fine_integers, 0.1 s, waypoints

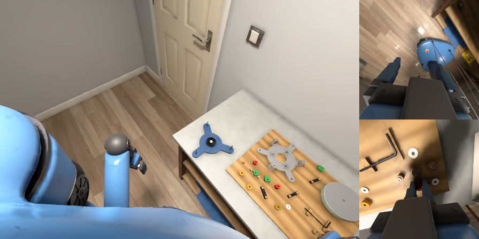R 219 -495 25, 0 0 -100, -71 -70 0, 18. L 264 287 110, 0 0 -100, 0 -100 0, 94. Base. Camera 97 22 836, 53 17 -83, 31 -95 0
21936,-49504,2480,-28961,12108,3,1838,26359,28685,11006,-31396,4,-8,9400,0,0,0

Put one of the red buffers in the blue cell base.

22022,-49429,3805,-28991,12038,-14,0,26421,28709,11038,-31397,5,-9,9400,34,-13,2
